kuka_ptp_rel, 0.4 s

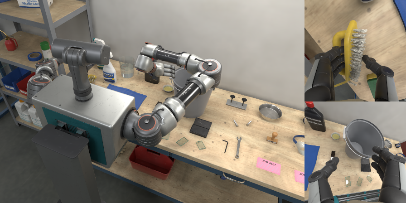R joints 104 25 -94 110 -126 98 -22, 598 -120 373, 72 -24 -65, 6 -91 40, 84, tips 0 -52 145, 23 51 147, 0 50 147, -23 50 147. L joints 64 44 -71 32 -98 65 -140, 690 544 57, 17 1 -98, -57 -81 -11, 34, tips 0 26 145, 23 -26 146, 0 -25 146, -23 -25 146. Torso joints 878. Base. Camera -516 -531 1213, 69 30 -66, 41 -91 2

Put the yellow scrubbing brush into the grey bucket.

R: PTP_REL {A1 -0.02, A2 0.02, A3 -0.01, A4 -0.07, A5 -0.02, A6 -0.07, A7 -0.06}
R: GRIP(84.4)
L: PTP_REL {A1 3.94, A2 8.06, A3 -0.87, A4 15.38, A5 -1.38, A6 6.42, A7 8.26}
L: GRIP(19.0)
